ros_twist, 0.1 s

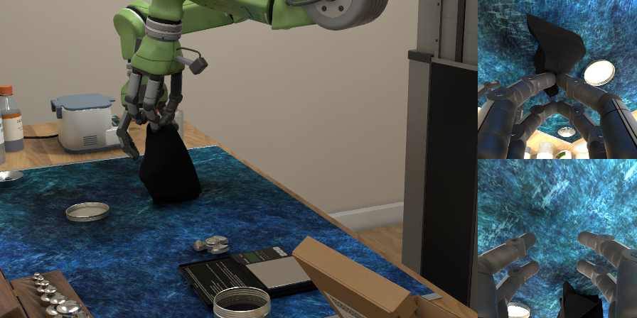R 355 -403 52, 0 17 -99, -96 27 4, 44, tips 18 -30 147, 18 30 146, -18 30 146, -18 -30 146. L 393 -238 155, 14 -19 -97, 80 60 0, 0, tips 18 5 147, 18 -10 147, -18 -5 147, -18 5 147. Camera 707 982 439, -35 -90 -28, -93 37 -2

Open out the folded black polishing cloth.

right_twist: {linear: {x: 0.035, y: 0.106, z: -0.041}, angular: {x: 0.09, y: -0.04, z: 0.35}}
right_gripper: {position: 0.042}
right_thumb: {thumb_x: 0.000, thumb_y: 0.032, thumb_z: 0.000}
right_index: {index_x: 0.000, index_y: -0.021, index_z: 0.006}
right_middle: {middle_x: 0.000, middle_y: -0.021, middle_z: 0.006}
right_ring: {ring_x: 0.000, ring_y: 0.026, ring_z: 0.006}
left_twist: {linear: {x: 0.000, y: 0.000, z: 0.000}, angular: {x: 0.00, y: 0.00, z: 0.00}}
left_gripper: {position: 0.000}
left_thumb: {thumb_x: 0.000, thumb_y: 0.000, thumb_z: 0.000}
left_index: {index_x: 0.000, index_y: 0.000, index_z: 0.000}
left_middle: {middle_x: 0.000, middle_y: 0.000, middle_z: 0.000}
left_ring: {ring_x: 0.000, ring_y: 0.000, ring_z: 0.000}
